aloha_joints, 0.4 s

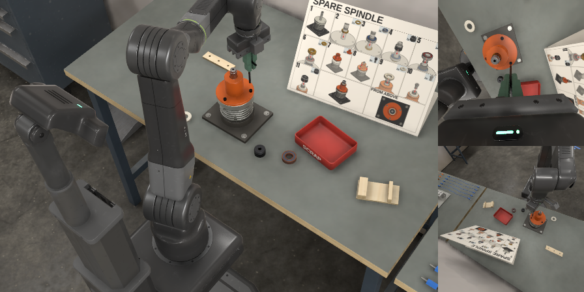R joints -20 18 83 0 79 123, 486 83 225, 0 0 -100, 97 -24 0, 4. Torso joints 421. Base. Camera -405 -671 1349, 43 45 -78, 64 -77 -9
[-0.341, 0.310, 1.451, 0.003, 1.378, 2.150, 0.04, 0.421, 0.000, 0.000, 0.000]

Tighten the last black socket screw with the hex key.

[-0.341, 0.323, 1.438, 0.003, 1.382, 1.194, 0.00, 0.421, 0.000, 0.000, 0.000]
